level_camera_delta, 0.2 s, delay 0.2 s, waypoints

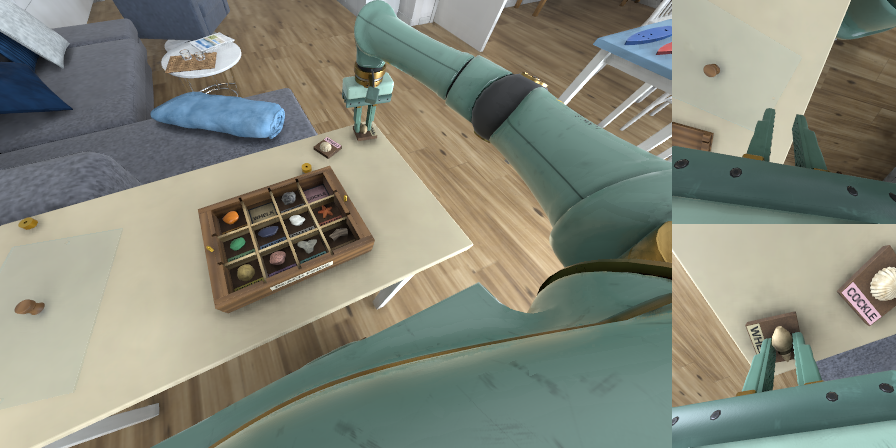R 74 396 543, -1 100 1, -97 0 -23, 21. L -466 253 -55, 0 100 0, 46 0 -89, 22. Base. Camera 1230, 0 86 50, 100 0 0

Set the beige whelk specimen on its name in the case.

R500474500500500500479 L500500500501501501500 B500500500
